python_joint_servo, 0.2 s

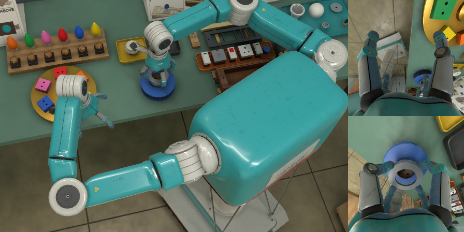R joints 103 6 -72 71 94 -91 -168, 399 117 89, 0 -1 -100, -27 -96 1, 66, tips 0 -39 122, 39 0 122, 0 40 122, -40 0 122. L joints 39 88 -17 117 -75 97 66, 376 391 121, 0 -15 -99, 91 41 -6, 126, tips 0 73 123, 73 0 123, 0 -73 123, -73 0 123. Torso joints 331. Base. Camera -216 578 1331, 33 -30 -90, -59 -80 5
right.servo_j([1.800, 0.098, -1.254, 1.243, 1.647, -1.596, -2.937])
right.gripper.move(0.066)
right.move_thumb(0.000, -0.039, 0.122)
right.move_index(0.039, 0.000, 0.122)
right.move_middle(0.000, 0.040, 0.122)
right.move_ring(-0.040, 0.000, 0.122)
left.servo_j([0.677, 1.538, -0.304, 2.043, -1.317, 1.692, 1.147])
left.gripper.move(0.126)
left.move_thumb(0.000, 0.073, 0.123)
left.move_index(0.073, 0.000, 0.123)
left.move_middle(0.000, -0.073, 0.123)
left.move_ring(-0.073, 0.000, 0.123)
torso.move(0.331)
base.move(0.000, 0.000, 0.000)

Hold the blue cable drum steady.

right.servo_j([1.802, 0.099, -1.252, 1.244, 1.649, -1.598, -2.936])
right.gripper.move(0.051)
right.move_thumb(0.000, -0.006, 0.109)
right.move_index(-0.006, -0.002, 0.099)
right.move_middle(0.000, -0.006, 0.100)
right.move_ring(0.006, -0.002, 0.099)
left.servo_j([0.824, 1.483, -0.430, 2.052, -1.333, 1.713, 1.177])
left.move_ring(-0.072, 0.000, 0.123)
torso.move(0.330)
